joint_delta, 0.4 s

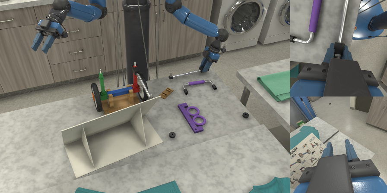R joints 29 -3 127 4 -59 -3, 527 -445 412, 82 -38 -43, -42 -91 0, 40. L joints 58 -10 85 15 -90 -137, 242 371 35, 8 -34 -94, -97 -24 0, 27. Torso joints 842. Base. Camera 1556 -111 1062, -73 7 -68, 10 100 0

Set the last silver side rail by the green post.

L473494570500459596487 B500500500
